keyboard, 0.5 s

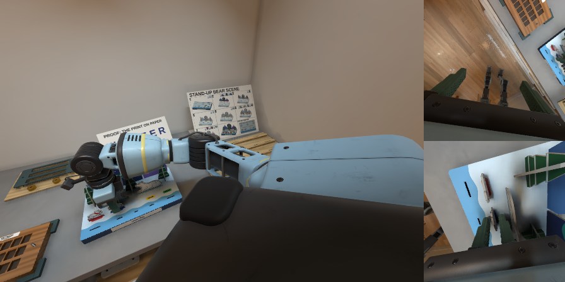R -327 490 331, -1 100 -1, -47 0 88, 19. L -429 210 -14, 0 100 0, 45 0 89, 110. Base. Head -63 34. Camera 540, 0 56 83, 100 0 0

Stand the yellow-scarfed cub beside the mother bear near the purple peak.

R> d15 r56 w7
